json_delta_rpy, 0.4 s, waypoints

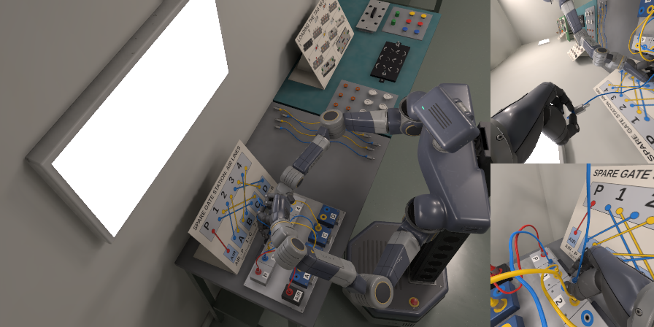R 582 202 88, -16 57 -81, 96 28 0, 8, tips 15 30 124, 15 63 126, 7 44 74, -10 40 66, -21 40 59. L 581 260 437, 79 -43 -43, 47 88 -3, 0, tips 17 -35 107, 19 -54 108, 7 -45 62, -10 -43 55, -22 -42 51. Base. Camera 416 885 1633, 16 -53 -83, -98 -14 -11

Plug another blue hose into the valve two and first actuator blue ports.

{"right": {"position": {"x": 1.1, "y": -5.7, "z": -2.4}, "rotation": {"roll": 8.1, "pitch": 1.5, "yaw": 0.1}, "thumb": {"thumb_x": 0.0, "thumb_y": -0.2, "thumb_z": 0.0}, "index": {"index_x": -0.2, "index_y": 0.3, "index_z": 0.0}, "middle": {"middle_x": 0.0, "middle_y": 0.0, "middle_z": -0.2}, "ring": {"ring_x": -0.1, "ring_y": 0.0, "ring_z": -0.2}, "little": {"little_x": -0.2, "little_y": 0.1, "little_z": -0.8}}, "left": {"position": {"x": -0.1, "y": 0.0, "z": 0.1}, "thumb": {"thumb_x": 1.7, "thumb_y": -8.0, "thumb_z": -4.0}, "index": {"index_x": 1.1, "index_y": 7.1, "index_z": -4.2}, "middle": {"middle_x": 0.0, "middle_y": 0.0, "middle_z": 0.8}, "ring": {"ring_x": -0.1, "ring_y": -0.2, "ring_z": -0.2}, "little": {"little_x": 0.5, "little_y": 0.4, "little_z": 0.7}}}
